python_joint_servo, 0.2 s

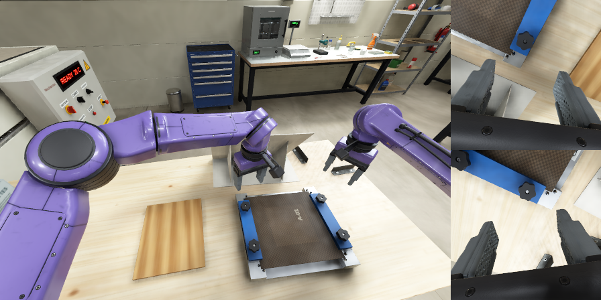R joints 86 75 106 100 -42 -129 123, 482 -408 229, -1 0 -100, 78 63 -1, 70. L joints 118 -3 70 75 95 94 -119, 466 -99 230, 0 0 -100, -33 95 0, 70. Torso joints 807. Base. Camera 134 -5 670, 74 -4 -67, -6 -100 0
right.servo_j([1.503, 1.303, 1.858, 1.739, -0.736, -2.259, 2.142])
right.gripper.move(0.070)
left.servo_j([2.059, -0.051, 1.223, 1.317, 1.653, 1.643, -2.080])
left.gripper.move(0.070)
torso.move(0.807)
base.move(0.000, 0.000, 0.000)

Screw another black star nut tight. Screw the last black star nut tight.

finish()
